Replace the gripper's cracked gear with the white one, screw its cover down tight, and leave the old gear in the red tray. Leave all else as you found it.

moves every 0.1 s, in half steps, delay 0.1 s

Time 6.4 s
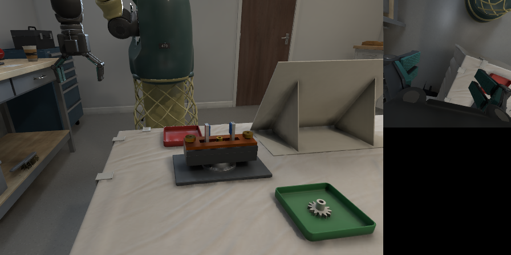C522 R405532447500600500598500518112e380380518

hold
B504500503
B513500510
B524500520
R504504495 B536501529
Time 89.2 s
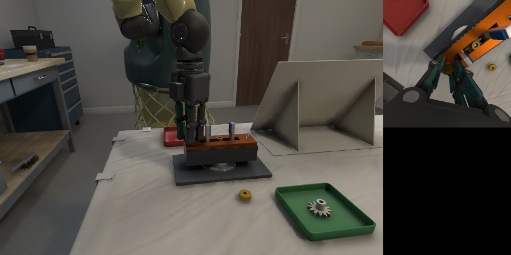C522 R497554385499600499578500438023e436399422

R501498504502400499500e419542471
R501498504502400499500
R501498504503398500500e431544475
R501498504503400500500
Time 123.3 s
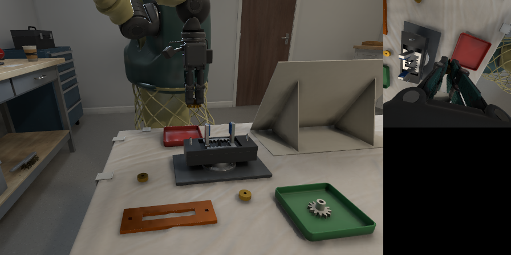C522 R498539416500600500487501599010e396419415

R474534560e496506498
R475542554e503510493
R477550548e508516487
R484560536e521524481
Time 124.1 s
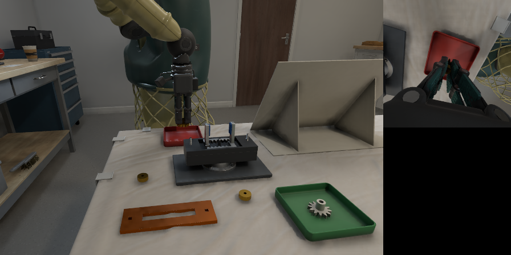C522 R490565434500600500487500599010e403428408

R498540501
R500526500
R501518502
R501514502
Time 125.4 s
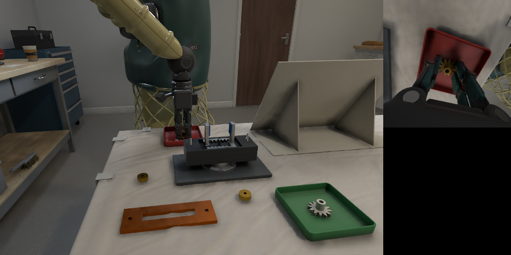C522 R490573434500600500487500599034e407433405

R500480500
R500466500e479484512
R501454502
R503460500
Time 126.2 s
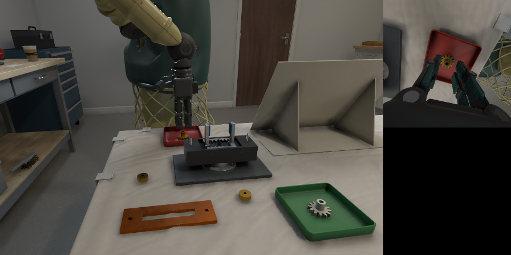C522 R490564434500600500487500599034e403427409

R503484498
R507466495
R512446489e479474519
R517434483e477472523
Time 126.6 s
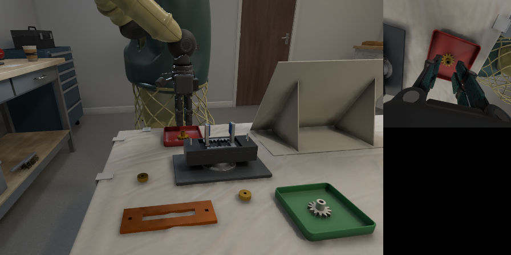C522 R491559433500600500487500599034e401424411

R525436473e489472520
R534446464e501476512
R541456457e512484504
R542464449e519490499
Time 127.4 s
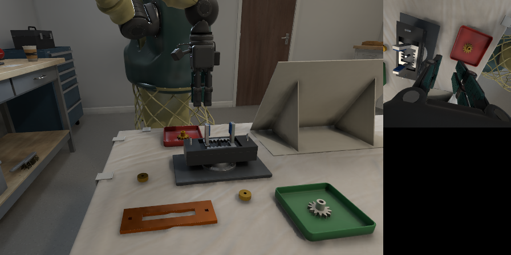C522 R506540415500600500487500599034e404418413

R550496438e543508485
R549498441e543510485
R550498443499498498500e543512485
R549498444499496498500e543514485
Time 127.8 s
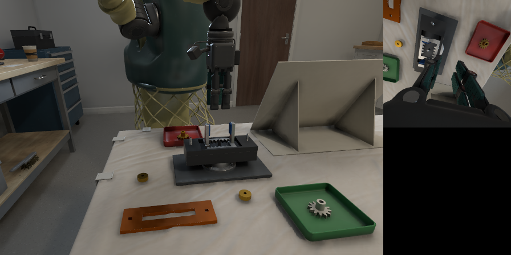C522 R518538400500600501486499599034e416420409

R540500453e535512488
R528502466
R516500484499498498500
hold
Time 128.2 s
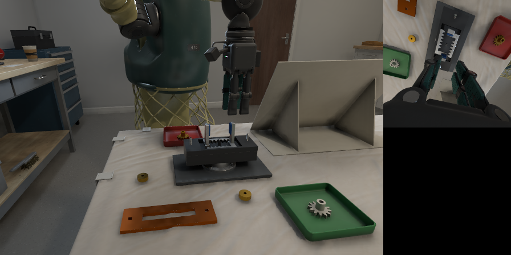C522 R525538391500600501485499599034e422422407

R500498500
hold
hold
hold
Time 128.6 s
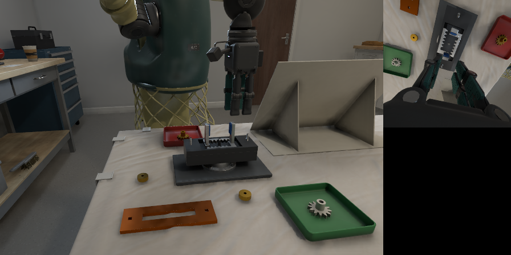C522 R526538391500600500484500599034e422422407

R509500489
R519502472
R531504454e532516490
R539504444e540522487
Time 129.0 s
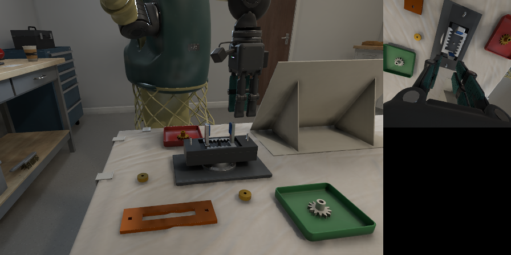C522 R529538387500600500484500599034e424423406

R544504440e546524485
R546506441498502501500e547524487
R545510442
R544510440
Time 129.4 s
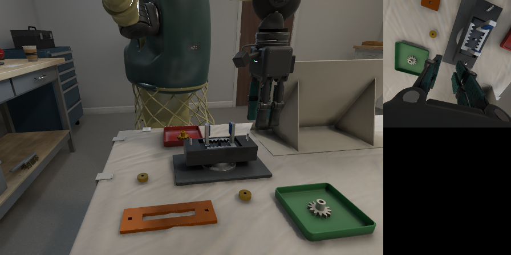C522 R539540373500600501485499599034e434428403

R542510439
R542514439e547538487
R544520440
R540526443499502498500
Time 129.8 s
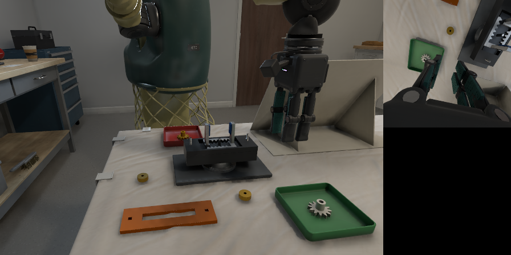C522 R548543360499600501485499599034e445435401

R541530447
R540536450
R533550457e548554491
R528562466e539556492
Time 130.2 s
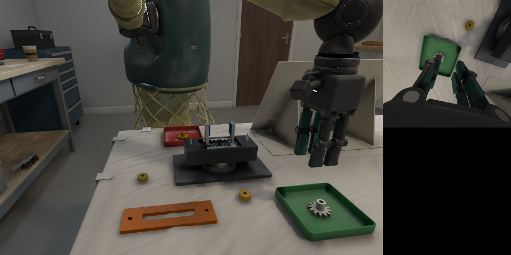C522 R557550348500600501486499599034e457445399

R518570480e528550495
R509568491e521542495
R503556498e512532496
R501542502e508524497
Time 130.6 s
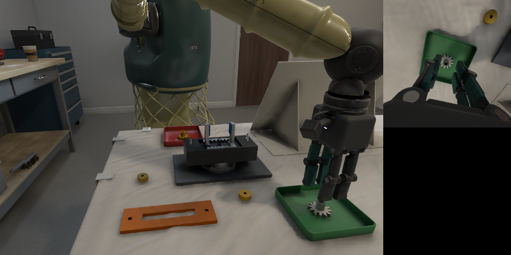C522 R560566344500600501486499599034e465458398

R500530500
R500522500
R501516502
R501512502
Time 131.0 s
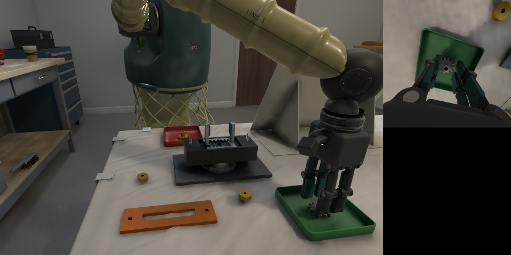C522 R560571344500600500486500599034e466461397

hold
R500500500
hold
hold
R499500498500500500487
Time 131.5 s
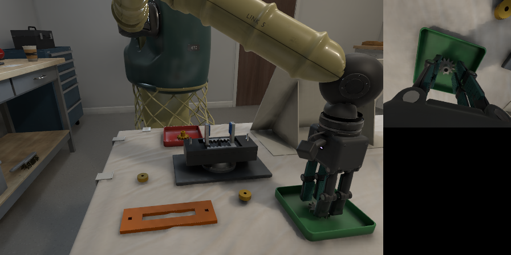C522 R560573344500600500486500599034e467462397

R498500497
R498500497
hold
hold
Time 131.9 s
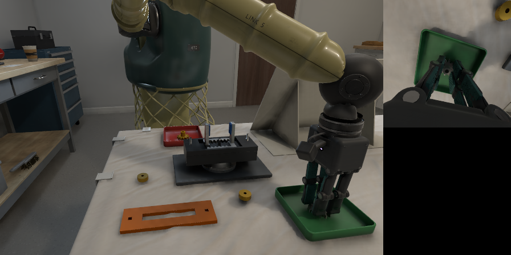C522 R560573343500600500486500599021e467462397

hold
hold
R503498500500500500496
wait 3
R500498500500500500483
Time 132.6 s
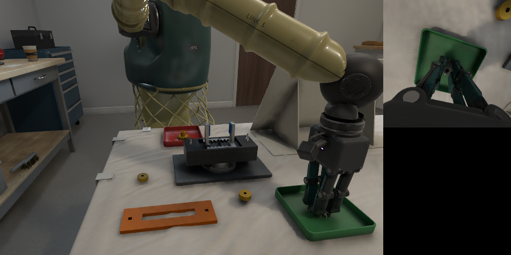C522 R560573343500600500486500599017e467462397

hold
hold
hold
hold
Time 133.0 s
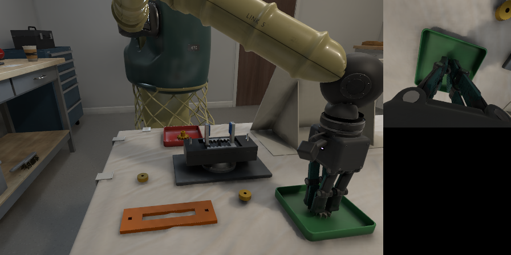C522 R560572343500600500486500599010e467462397

hold
R500492500
R500482500
R498472501
R498462504
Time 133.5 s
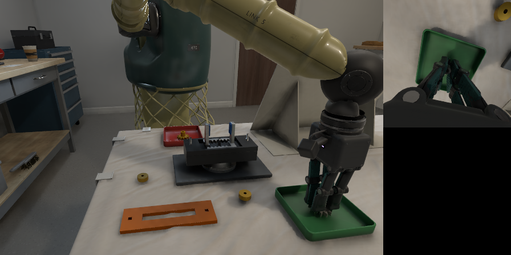C522 R560570343500600500486500599010e466460397

R495448506e482468503
R491436509e475462503
R485432518e471454503
R479436522e465452505
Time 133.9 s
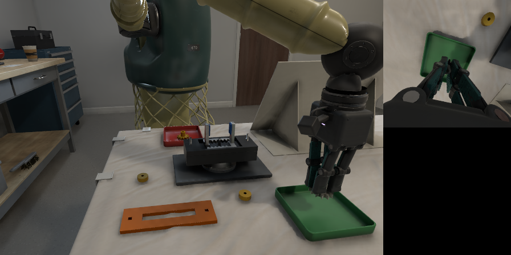C522 R559560344500600500486500599010e463454398

R472444529e456452507
R465450537e451452507
R458452541e447452508
R454458547e442456508
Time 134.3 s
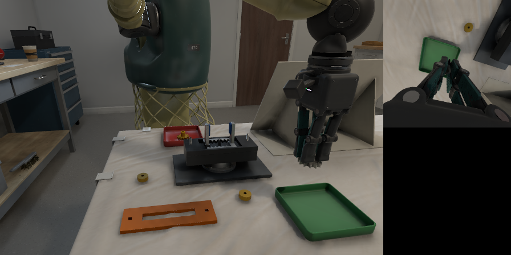C522 R552546352501600500486501599010e450440400

R454466549e444460510
R452476550e444466510
R451486549e444472510
R450492547e446476511
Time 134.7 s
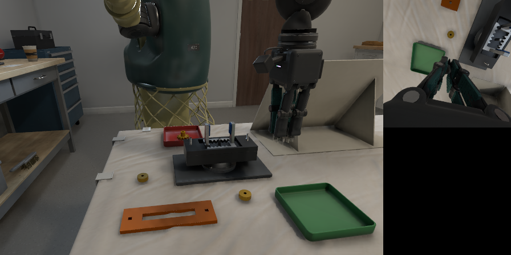C522 R543539361501600500486501599010e440433401

R448496548e446480511
R448498551e445480512
R446498552e445482512
R446498552501502502500e443484513
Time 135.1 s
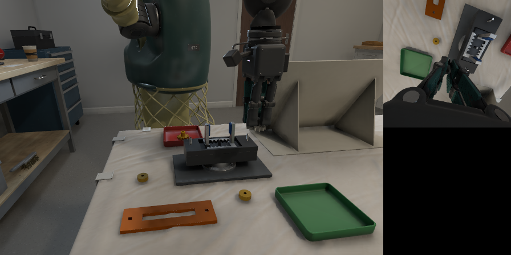C522 R531538372501600500486500599010e428428404

R446500552e449486514
R450500550e451488514
R460500540e459492511
R472500529
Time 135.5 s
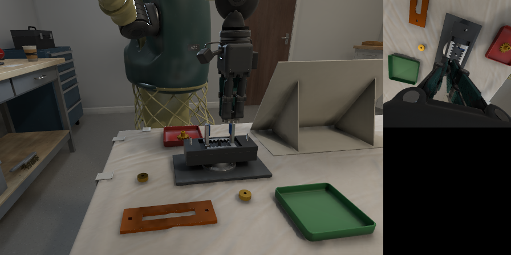C522 R518538384500600500486500599010e414424408

R486500515
hold
hold
hold
